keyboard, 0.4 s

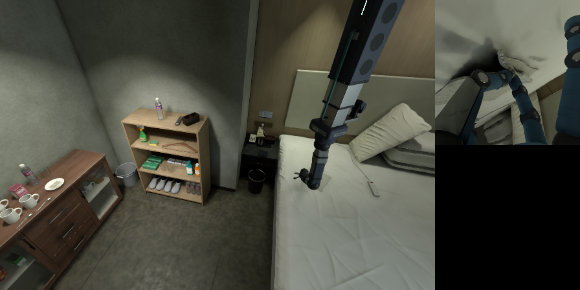R 892 1478 1431, 37 78 50, 45 -62 64, 0, tips 0 -2 145, 94 0 144, 1 10 150, -91 0 145. Base. Camera 1529, 0 60 80, 100 0 0

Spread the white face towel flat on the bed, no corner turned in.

> a15 r2 s1 i2 e5 l2 thumb 0 -1 1 index -2 0 1 ring 1 0 0
